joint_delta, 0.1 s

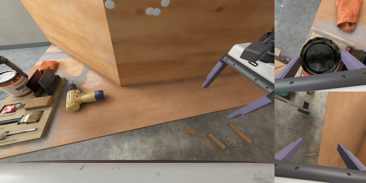R joints 104 69 -78 127 -72 108 -41, 331 -289 1092, 1 -3 -100, 98 20 0, 121. L joints 92 69 -85 49 80 -80 21, 508 694 1008, 20 19 -96, 66 -75 -1, 112. Torso joints 402. Base. Head 0 51. Camera 147 1 1364, 62 0 -78, 0 -100 0

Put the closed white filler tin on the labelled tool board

R500506501503500499497500 L519511508526490476512490 B500500500
